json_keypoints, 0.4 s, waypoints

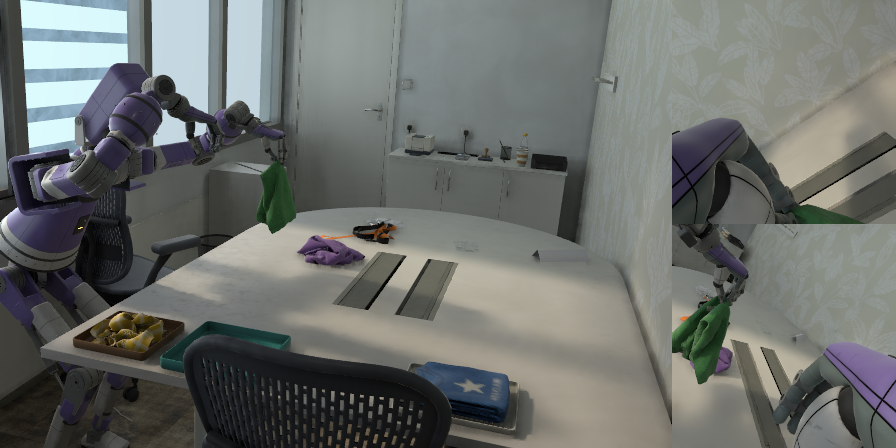R 501 -44 473, 13 16 -98, 61 77 21, 27, tips 15 26 124, 21 68 125, 4 67 125, -13 69 122. L 575 355 388, 34 2 -94, -94 -6 -34, 0, tips 16 -35 125, 20 -50 126, 8 -49 126, -13 -47 122. Base. Camera 1397 -1781 782, -27 93 -26, 96 29 6
{"right": {"points": [485.2, -64.0, 590.2, 486.5, -62.4, 468.0, 514.9, -26.3, 477.8], "thumb": [14.9, 25.6, 124.4], "index": [21.1, 67.8, 125.4], "middle": [3.8, 67.3, 125.4], "ring": [-12.9, 68.6, 122.0]}, "left": {"points": [533.9, 351.8, 501.1, 565.3, 354.1, 384.8, 584.1, 355.4, 391.7], "thumb": [15.8, -35.4, 125.2], "index": [19.9, -50.2, 125.5], "middle": [7.9, -49.3, 126.3], "ring": [-12.8, -47.4, 121.8]}, "base": [0.0, 0.0, 0.000]}

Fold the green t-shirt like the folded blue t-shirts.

{"right": {"points": [485.6, -64.5, 590.0, 486.9, -62.7, 467.8, 515.2, -26.8, 477.6], "thumb": [14.8, 25.8, 124.3], "index": [20.9, 68.3, 125.5], "middle": [3.8, 67.3, 125.5]}, "left": {"points": [534.3, 351.3, 501.2, 565.6, 353.7, 384.9, 584.4, 355.0, 391.7], "thumb": [18.6, -67.9, 111.0], "index": [19.4, -32.4, 117.9], "middle": [4.6, -40.0, 121.1], "ring": [-12.8, -47.2, 121.8]}, "base": [0.9, 38.7, 0.000]}
